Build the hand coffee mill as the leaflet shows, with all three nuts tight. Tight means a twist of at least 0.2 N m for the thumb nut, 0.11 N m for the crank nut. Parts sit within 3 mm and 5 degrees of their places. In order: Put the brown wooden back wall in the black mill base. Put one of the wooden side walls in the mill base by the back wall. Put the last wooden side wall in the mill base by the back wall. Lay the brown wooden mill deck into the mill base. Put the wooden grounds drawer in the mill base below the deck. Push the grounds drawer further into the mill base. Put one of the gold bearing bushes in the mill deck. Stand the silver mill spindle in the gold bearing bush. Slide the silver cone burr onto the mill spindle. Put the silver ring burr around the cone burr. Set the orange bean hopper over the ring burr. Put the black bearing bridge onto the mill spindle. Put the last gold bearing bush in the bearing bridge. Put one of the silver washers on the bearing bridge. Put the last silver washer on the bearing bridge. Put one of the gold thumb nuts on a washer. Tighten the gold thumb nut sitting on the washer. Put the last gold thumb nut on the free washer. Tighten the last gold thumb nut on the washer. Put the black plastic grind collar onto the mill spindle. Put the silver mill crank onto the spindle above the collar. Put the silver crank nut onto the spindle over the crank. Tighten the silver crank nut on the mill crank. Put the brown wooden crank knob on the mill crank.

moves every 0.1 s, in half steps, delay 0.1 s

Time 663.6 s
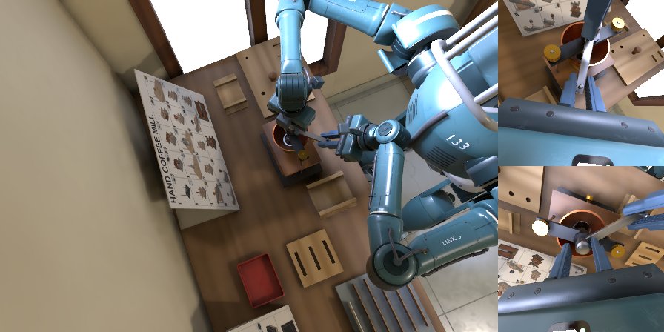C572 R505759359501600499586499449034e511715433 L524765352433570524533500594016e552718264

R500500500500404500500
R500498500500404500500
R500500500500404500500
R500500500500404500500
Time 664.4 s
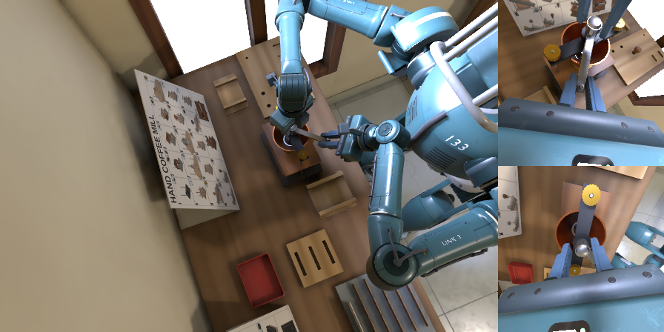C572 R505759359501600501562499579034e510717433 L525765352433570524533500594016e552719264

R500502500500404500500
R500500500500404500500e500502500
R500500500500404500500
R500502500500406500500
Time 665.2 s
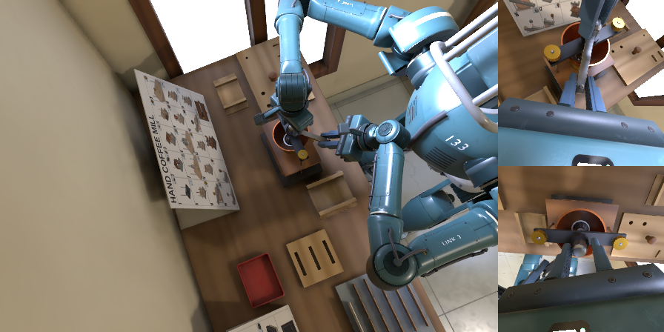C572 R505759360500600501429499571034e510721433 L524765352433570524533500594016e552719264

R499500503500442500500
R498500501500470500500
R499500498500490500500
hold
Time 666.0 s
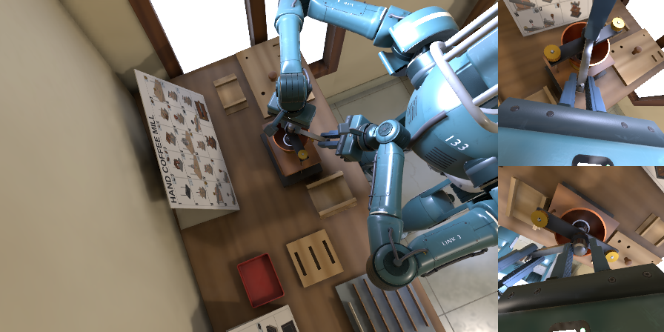C572 R505759360499600501409498542030e510720433 L524765352433570524533500594016e552719264

hold
R500500500500500500496
hold
hold
R500500500500500500496
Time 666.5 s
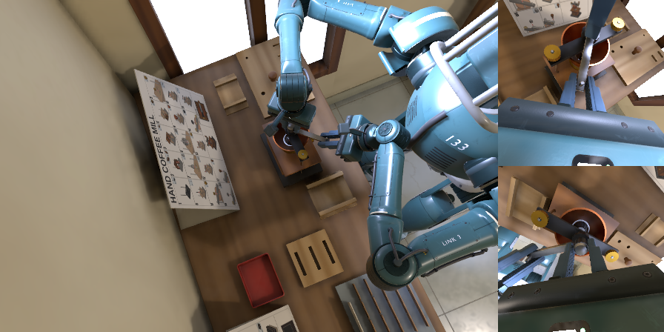C572 R505759360499600501409499541024e510720433 L525765352433570524533500594016e552719264

hold
R498500501500500500505
hold
R500500500500502500500
R500500500500514500500
R500500500500528500500
R500500500500544500500
R500500500500554500500
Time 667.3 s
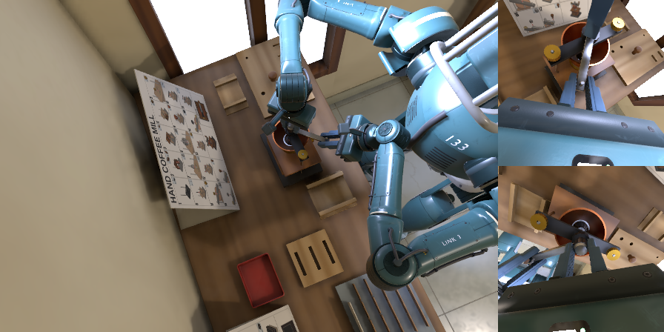C572 R505759360499600501414499551024e510720433 L524765352433570524533500594016e552719264

R500500500500560500500
R500500500500562500500
R500500500500562500500
R499500498500562500500e500490500
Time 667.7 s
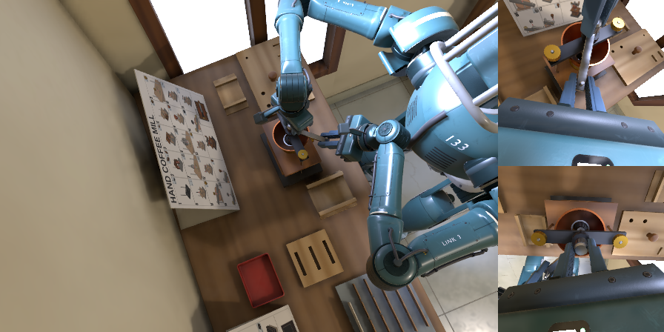C572 R505759360500600501444499583024e510720433 L524765352433570524533500594016e552719264

R499500498500562500500
R500500500500562500500
R501500502500562500500
R501500502500562500500
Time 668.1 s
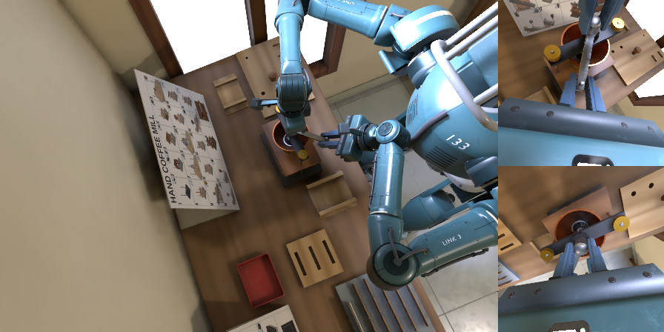C572 R505759360500600502487498599024e510719433 L524765352433570524533500594016e552718264

R500500500500562500500
R500498500500562500500
R500498500500562500500
R498500501500560500500e502490503
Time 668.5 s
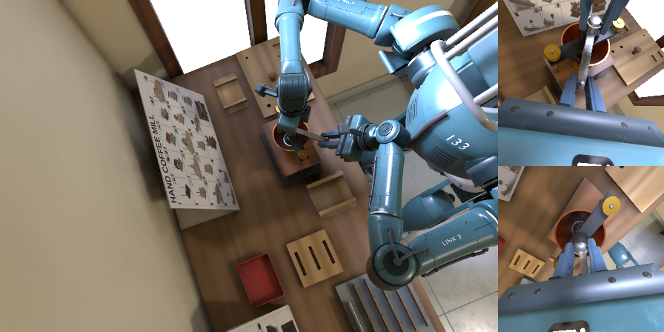C572 R505759359501600501534499594024e510719433 L524765352433570524533500594016e552718264

R498500501500562500500
R498500501500562500500
R498500501500562500500
R500500500500562500500
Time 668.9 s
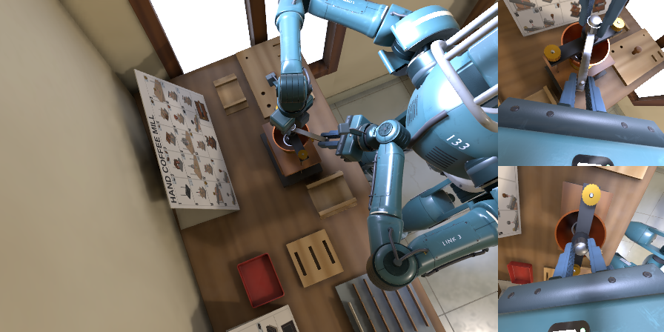C572 R505759359501600500572499569024e510717433 L525765352433570524533500594016e552718264

R500500500500562500500
R500500500500562500500
R500500500500562500500
R500500500500562500500
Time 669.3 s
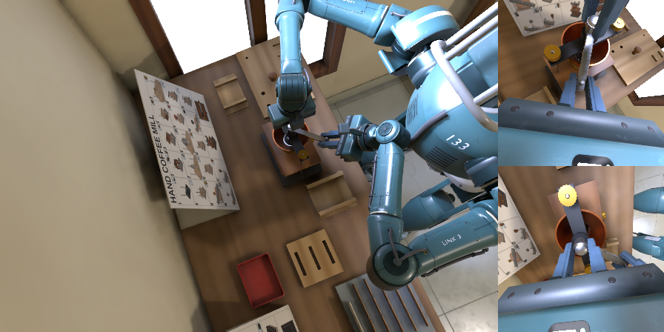C572 R505759359502600500596499529024e510717433 L524765352433570524533500594016e552718264

R500500500500562500500e502490503
R501500502500562500500
R501500502500562500500
R501500502500562500500
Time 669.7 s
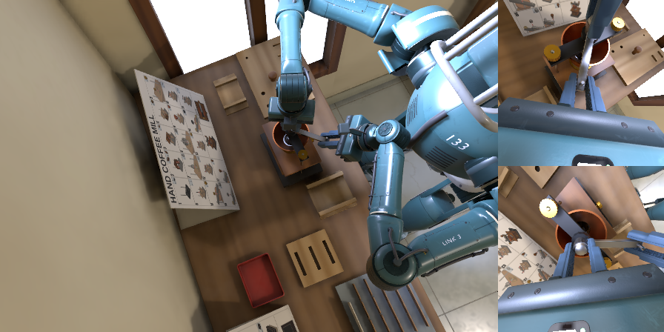C572 R505759359501600499598499482024e511716434 L525765352433570524533500594016e552718264

R500500500502562499500
R500500500502562499500
R500500500500562500500
R500500500500562500500
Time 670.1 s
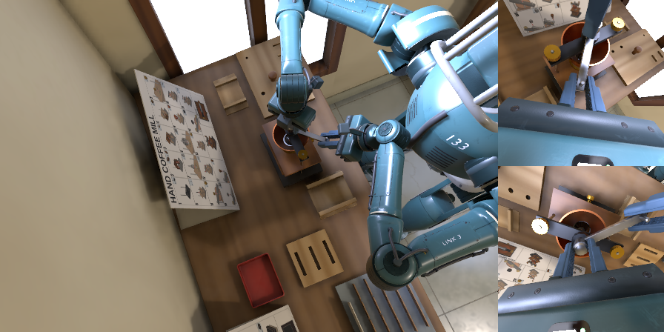C572 R505759359501600499580499439024e510715433 L524765352433570524533500594016e552718264

R498500501500562500500
R497500499500562500500e502490499
R500500500500562500500
R501498502500562500500
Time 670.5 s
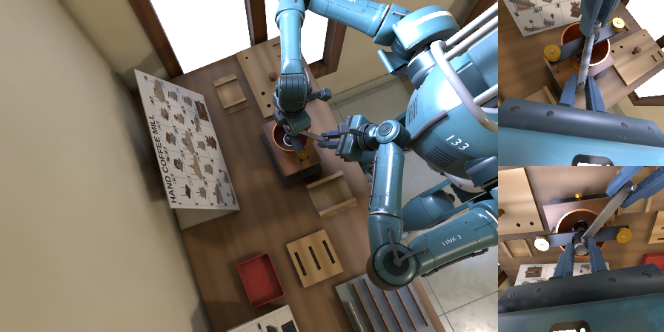C572 R505759359500600499543499410024e511714433 L525765352433570524533500594016e552718264

R500498500500560500500
R500498500500562500500
R500498500500562500500
R500498500500562500500
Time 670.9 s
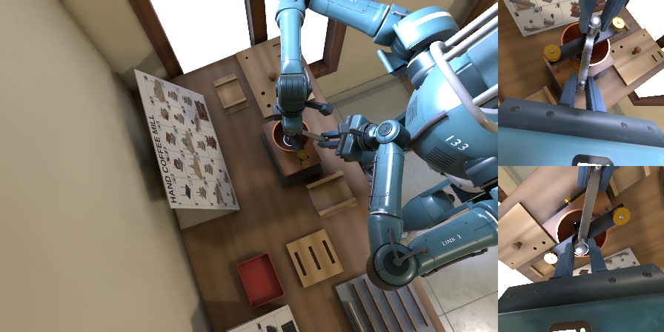C572 R505759359499600499498499400024e511713434 L524765352433570524533500594016e552718264

R500498500500562500500
R500496500500562500500
R502496499500562500500e502488499
R502498499500562500500e502488499
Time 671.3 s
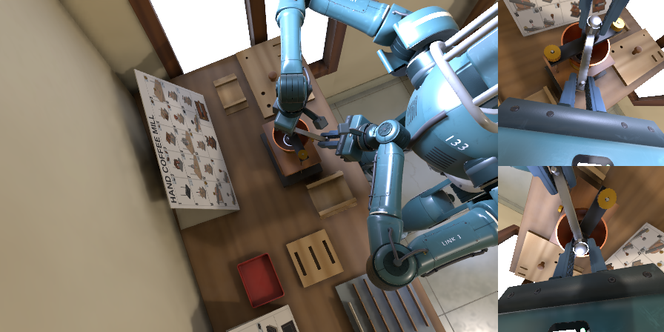C572 R505759359499600499453499412024e511713434 L524765352433570524533500594016e552718264

R502500499500560500500e500492500
R500500500500560500500
R500500500500550500500
R500498500500536500500
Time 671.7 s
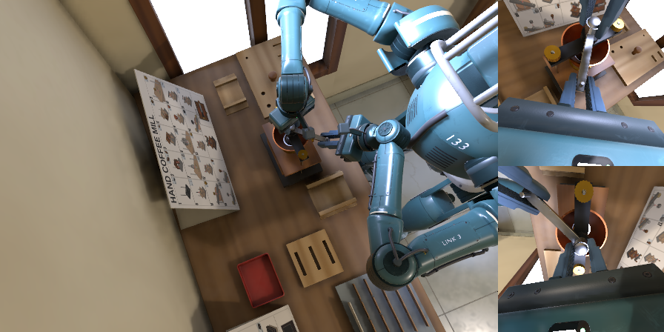C572 R505759359498600500419498442024e511711434 L524765352433570524533500594016e552718264

R500498500499518498500
hold
R500498500500500500500
hold
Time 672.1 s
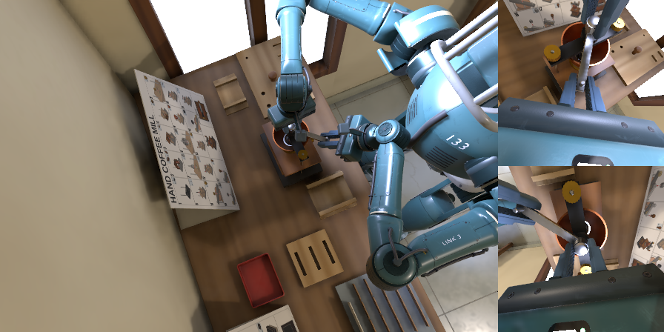C572 R505759359499600500410499456024e511711434 L524765352433570524533500594016e552718264

hold
R502498499500500500514
R502498499500500500509
hold
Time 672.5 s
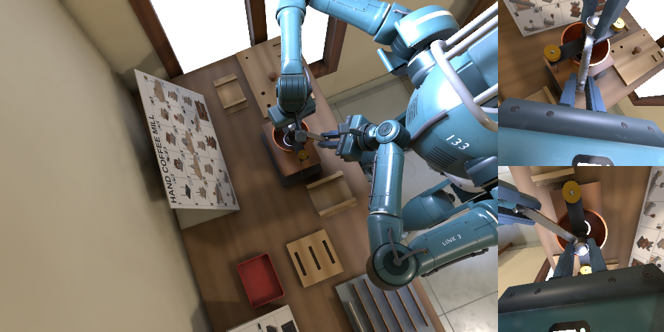C572 R505759359498600500410499456028e511711434 L524765352433570524533500594016e552718264

hold
R500500500500498500500
R501500502500484500500
R501500502500466500500
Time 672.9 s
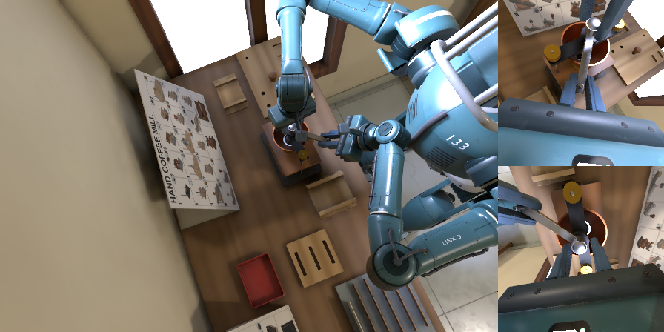C572 R505759359498600500410499455033e511711433 L524765352433570524533500594016e552718264

R498500501500440500500
R498500501500418500500
R500500500500406500500
R501500502500404500500
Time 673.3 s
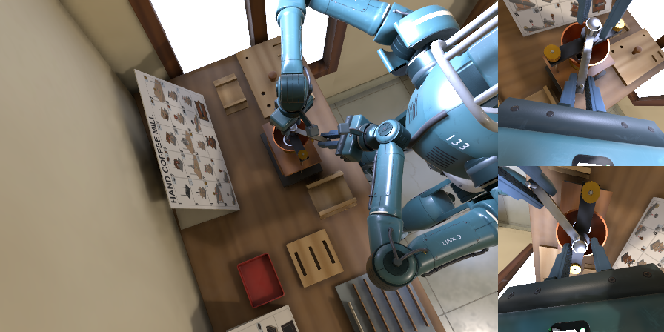C572 R505759359498600499437499422033e511712434 L524765352433570524533500594016e552718264

R501500502500404500500e501500502
R500500500500404500500
R499500498500406500500
R499500498500406500500
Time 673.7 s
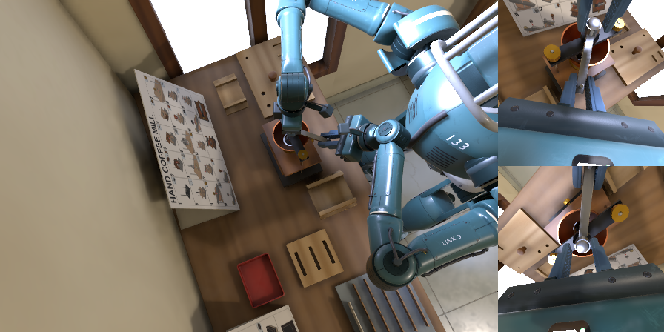C572 R505759359499600499504499400033e511713434 L525765352433570524533500594016e552718264

R498500501500404500500
R498500501500404500500
R500500500500404500500
R500500500500404500500e500500500
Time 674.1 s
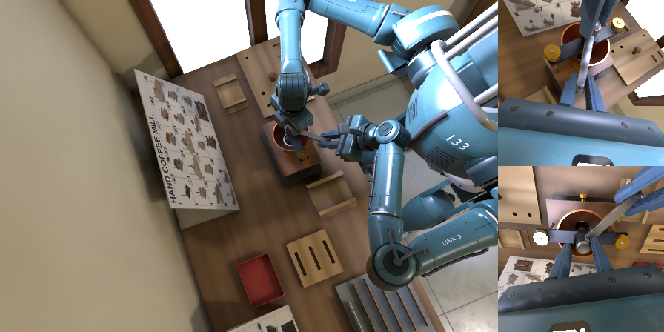C572 R505759359500600499569499428033e511715434 L524765352433570524533500594016e552718264

R500500500500406500500
R500500500500406500500
R500500500500404500500
R500500500500404500500
